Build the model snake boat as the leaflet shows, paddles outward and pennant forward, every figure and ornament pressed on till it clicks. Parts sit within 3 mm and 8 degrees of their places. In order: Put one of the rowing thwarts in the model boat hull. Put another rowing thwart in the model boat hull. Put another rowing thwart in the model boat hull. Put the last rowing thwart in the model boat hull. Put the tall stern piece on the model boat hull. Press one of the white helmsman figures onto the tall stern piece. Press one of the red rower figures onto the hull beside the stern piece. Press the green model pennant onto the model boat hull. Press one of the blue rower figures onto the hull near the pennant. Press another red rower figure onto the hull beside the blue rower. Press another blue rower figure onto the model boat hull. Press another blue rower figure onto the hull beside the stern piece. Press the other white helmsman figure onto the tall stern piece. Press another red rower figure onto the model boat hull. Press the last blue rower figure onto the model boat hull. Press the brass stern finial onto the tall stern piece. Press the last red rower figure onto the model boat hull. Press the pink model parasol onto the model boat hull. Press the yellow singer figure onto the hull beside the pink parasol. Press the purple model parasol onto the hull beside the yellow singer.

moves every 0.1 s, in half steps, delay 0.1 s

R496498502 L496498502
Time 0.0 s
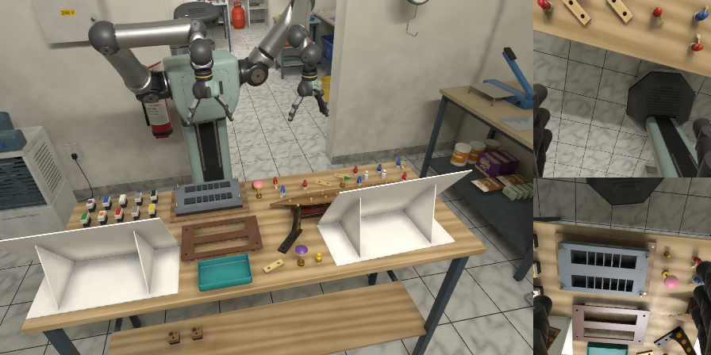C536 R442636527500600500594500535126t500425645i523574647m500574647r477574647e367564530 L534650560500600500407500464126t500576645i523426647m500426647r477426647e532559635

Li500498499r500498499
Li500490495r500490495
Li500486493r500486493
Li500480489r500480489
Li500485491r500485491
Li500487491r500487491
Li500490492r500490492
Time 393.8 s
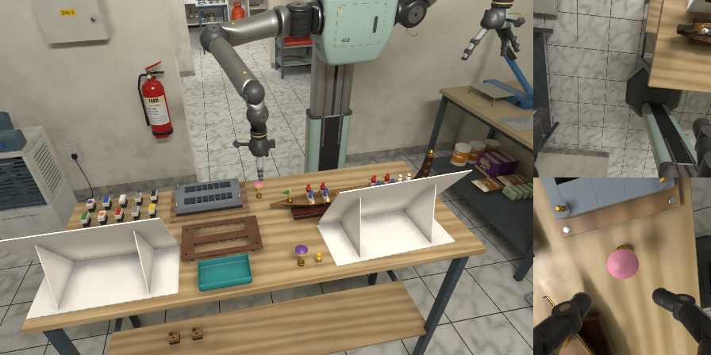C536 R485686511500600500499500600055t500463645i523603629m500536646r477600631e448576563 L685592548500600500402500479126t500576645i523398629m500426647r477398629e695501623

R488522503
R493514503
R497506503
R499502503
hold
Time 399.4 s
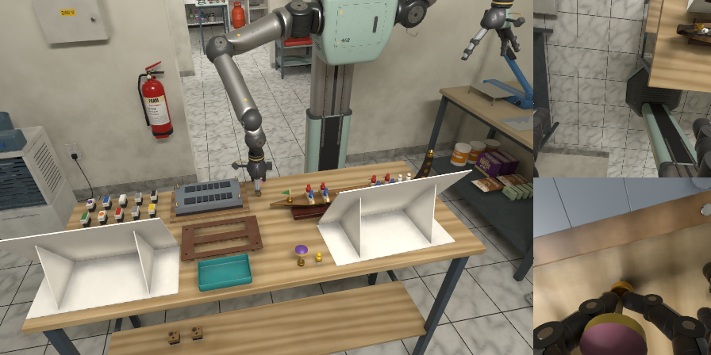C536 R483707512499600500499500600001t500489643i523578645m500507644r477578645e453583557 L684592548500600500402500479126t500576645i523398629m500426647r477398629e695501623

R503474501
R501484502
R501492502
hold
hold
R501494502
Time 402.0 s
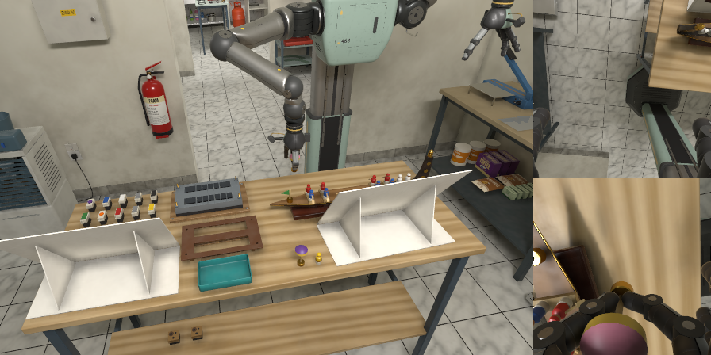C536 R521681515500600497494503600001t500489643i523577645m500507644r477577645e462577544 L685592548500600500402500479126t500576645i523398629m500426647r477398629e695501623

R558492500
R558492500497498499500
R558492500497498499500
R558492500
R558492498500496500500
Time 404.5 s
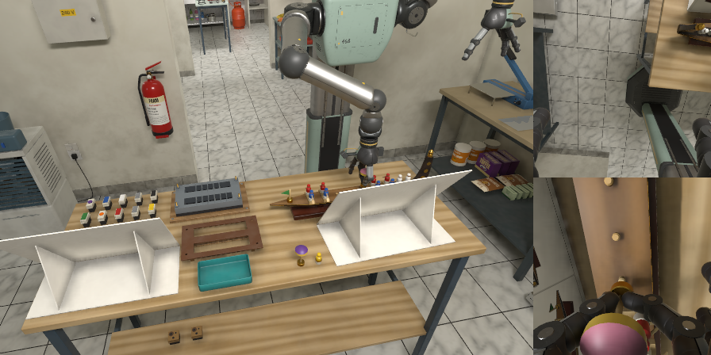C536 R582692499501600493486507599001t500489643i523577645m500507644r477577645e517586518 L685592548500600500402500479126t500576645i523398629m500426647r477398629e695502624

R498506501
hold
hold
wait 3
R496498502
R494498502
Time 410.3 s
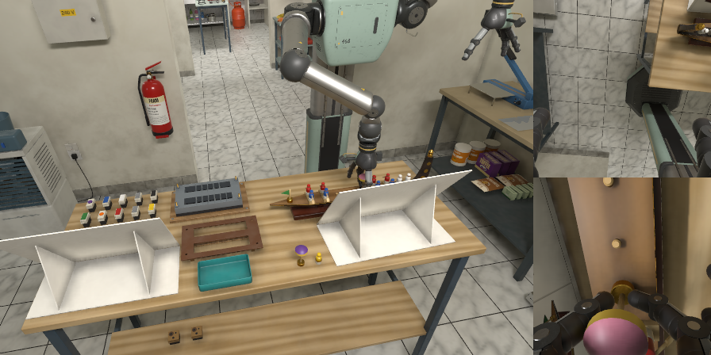C536 R581695499500600492485508599019t500481644i523586641m500518646r477586641e517588518 L685592548500600500402500479126t500576645i523398629m500426647r477398629e695502624

Rt500486501i500513491r500513491
Rt500486500i500506495m500511500r500510492
Rt500488500m500507500r500507494
Rt500492500r500505496
Rt500496500i500503497
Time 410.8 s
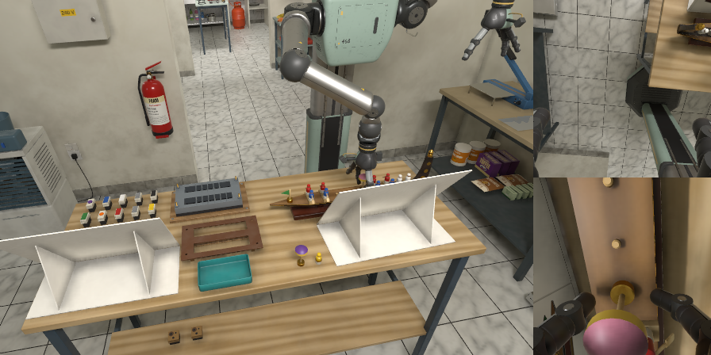C536 R581695499500600492486508599053t500464645i523596635m500535646r477601630e517588518 L685592548500600500402500479126t500576645i523398629m500426647r477398629e695502624

Ri500504497
Ri500503497
hold
Ri500504497
Ri500503497
Ri500504497
Ri500504497
hold
Ri500504496
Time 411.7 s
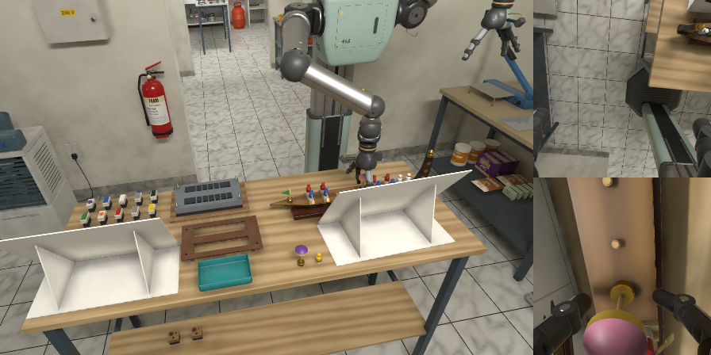C536 R581695499500600492485508599055t500463645i523599633m500536646r477602629e517588518 L685592548500600500402500479126t500576645i523398629m500426647r477398629e695502624

Ri500503497
hold
hold
R499492503
R499482503
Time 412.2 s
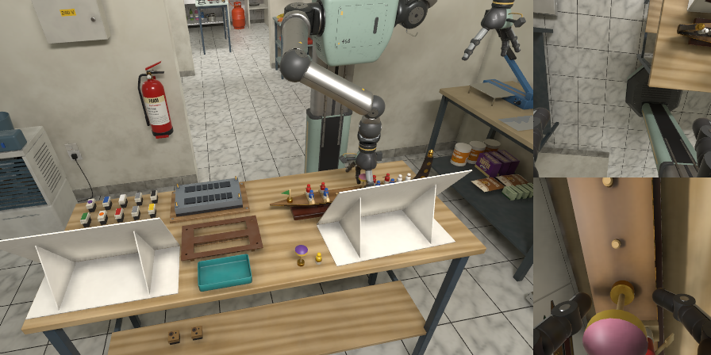C536 R581695499500600492485508599055t500463645i523602629m500536646r477602629e517587518 L685592548500600500402500479126t500576645i523398629m500426647r477398629e695502624

R498468501
R498454501
R496438502e493460494
R497426503
R495428504
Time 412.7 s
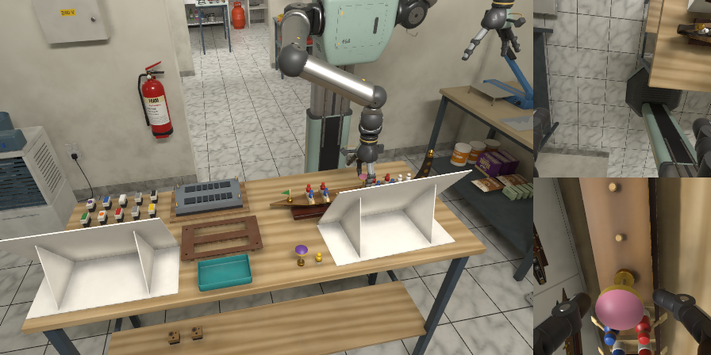C536 R581683499500600492485508599055t500463645i523602629m500536646r477602629e515579517 L685593548500600500402500479126t500576645i523398629m500426647r477398629e694502624

R489442505503502501500
R471456508506508500500e477470501
R452462509506512500500t500502500m500499500e461458505 Le501496491
R431472516506512500500t500505500m500495500e442464511
R420478520506510500500t500509500m500492500
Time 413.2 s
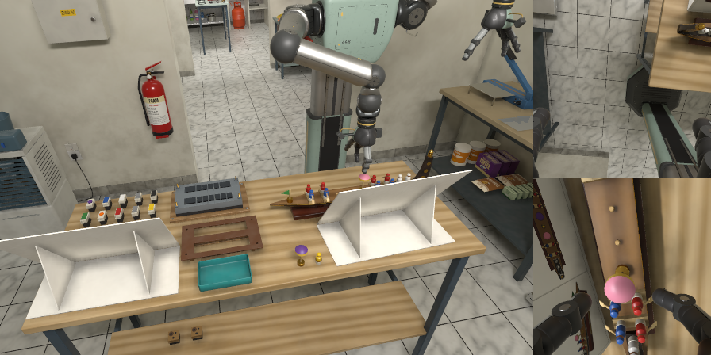C536 R574669500500600495492505600055t500463645i523602629m500535646r477602629e505569518 L685592548500600500402500479126t500576645i523398629m500426647r477398629e695501623

R418486521506510500500t500511500m500489500
R431490517504508500500t500504499m500494499
R450494514503506501500t500515496i500496504m500478494r500498502
R467498509503502501500t500502500i500501500m500499500r500500499
R484498504t500501500m500499500
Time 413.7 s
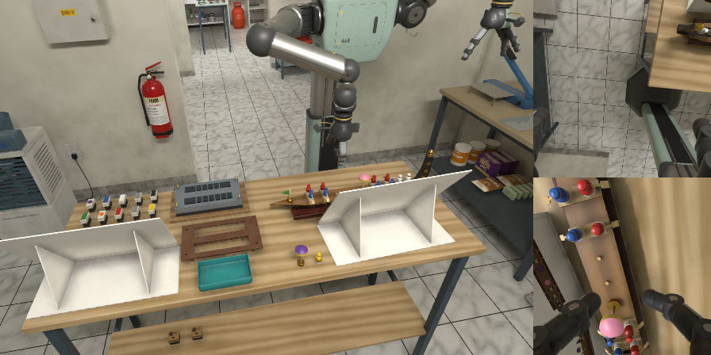C536 R556667505500600499499501600025t500475644i523601630m500518644r477602630e490568524 L685592548500600500402500479126t500576645i523398629m500426647r477398629e695502623

Rt500511497i500499501m500486496r500499501
Rt500500501i500501499m500503502r500504496
Rt500499501r500504496
R499500503500502500500
Ri500502498m500505501r500504496 B505495500
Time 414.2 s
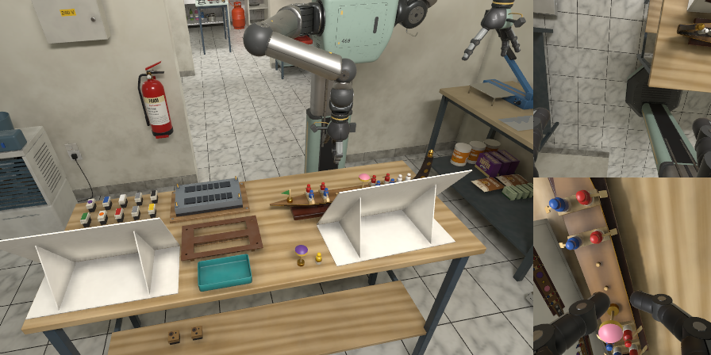C536 R555667505500600500499500600025t500478644i523601631m500520646r477600632e489568524 L685592548500600500402500479126t500576645i523398629m500426647r477398629e695502623

Rr500504496 B512487500
Rr500504496 B521477500
B528468500
Ri500503497 B535461500
B539456501
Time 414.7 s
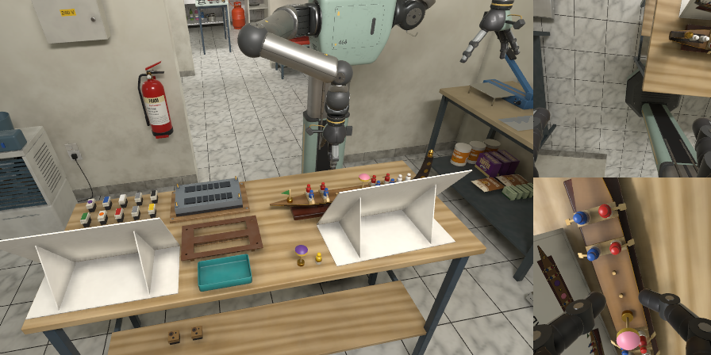C536 R546667493500600500500500600029t500476645i523601631m500523647r477599632e478568509 L677592536500600500402500479126t500576645i523398629m500426647r477398629e684501608

B541454501
B541453500
B540455500
B538458500
B532465500
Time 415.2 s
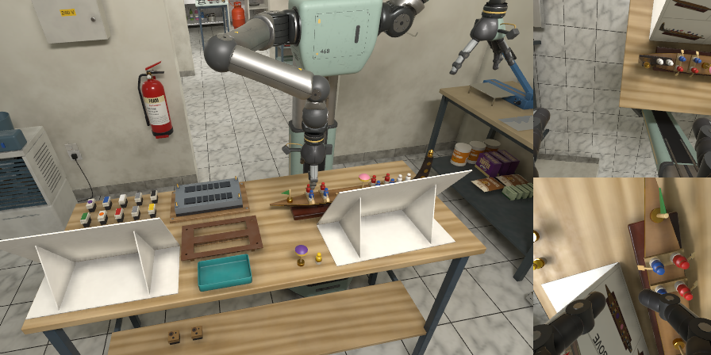C536 R526667465500600500499500600029t500476645i523601631m500523647r477599632e459568482 L656592509500600500402500479126t500576645i523398629m500426647r477398629e664502582

B525472500
B518480500
B509490500
hold
hold
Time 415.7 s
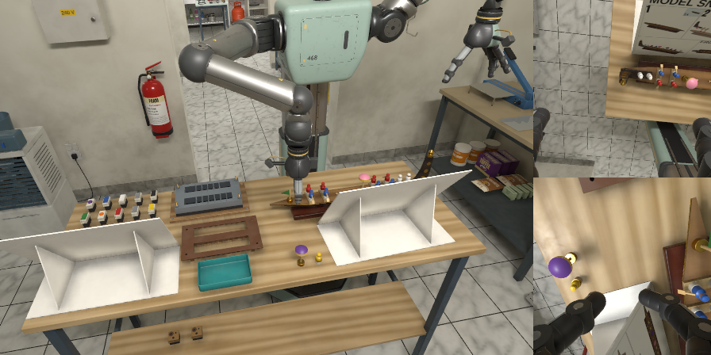C536 R516667452500600500500500600029t500476645i523601631m500523647r477599632e452568472 L646592496500600501402500479126t500576645i523398629m500426647r477398629e657502573

hold
hold
hold
hold
hold
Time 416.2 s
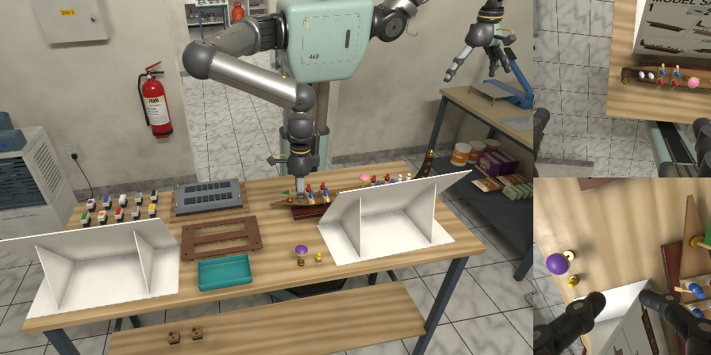C536 R517667453500600500499500600029t500476645i523601631m500523647r477599632e452568472 L648592496500600500402500479126t500576645i523398629m500426647r477398629e657502572

hold
hold
hold
R497502499
R494506492
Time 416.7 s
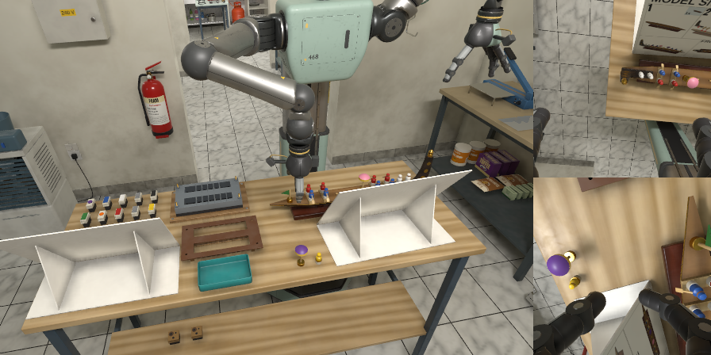C536 R517667454500600500499500600029t500476645i523601631m500523647r477599632e452568472 L648592497500600500402500479126t500576645i523398629m500426647r477398629e657502572

R489510485
R487514479
R486518471
R486520467
R490524465
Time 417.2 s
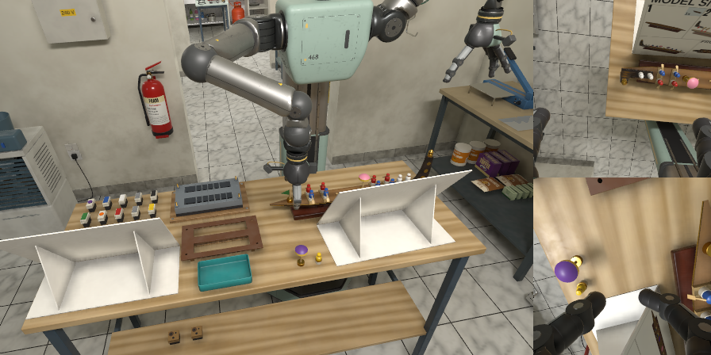C536 R515671447500600500499500600029t500476645i523601631m500523647r477599632e452570472 L647592497500600500402500479126t500576645i523398629m500426647r477398629e657502572

R492526464
R496524465
R501524465
R503524466
R508524466
